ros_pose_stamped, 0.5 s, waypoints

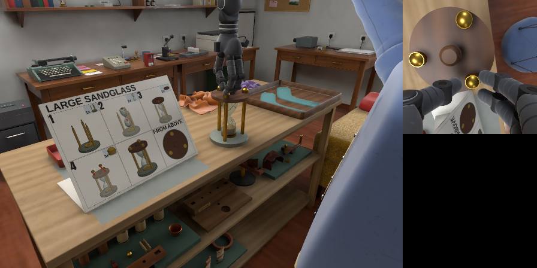R 607 -130 230, 0 0 -100, -96 29 0, 24, tips 0 -24 176, 15 22 179, -15 23 179. Base. Camera 25 578 493, 63 -64 -44, -71 -70 -1
pose: {position: {x: 0.6069, y: -0.1301, z: 0.2301}, orientation: {x: -0.598, y: 0.802, z: 0.001, w: 0.001}}
gripper: {position: 0.0237}
thumb: {thumb_x: 0.0000, thumb_y: -0.0236, thumb_z: 0.1763}
index: {index_x: 0.0152, index_y: 0.0225, index_z: 0.1785}
middle: {middle_x: -0.0152, middle_y: 0.0228, middle_z: 0.1787}
base: {forward: 0.0000, left: 0.0000, turn_left: 0.000}

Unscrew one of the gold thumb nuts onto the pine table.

pose: {position: {x: 0.6039, y: -0.1328, z: 0.2312}, orientation: {x: -0.173, y: 0.985, z: 0.000, w: 0.001}}
gripper: {position: 0.0238}
thumb: {thumb_x: 0.0000, thumb_y: -0.0237, thumb_z: 0.1763}
index: {index_x: 0.0152, index_y: 0.0226, index_z: 0.1785}
middle: {middle_x: -0.0152, middle_y: 0.0222, middle_z: 0.1787}
base: {forward: 0.0000, left: 0.0001, turn_left: 0.000}
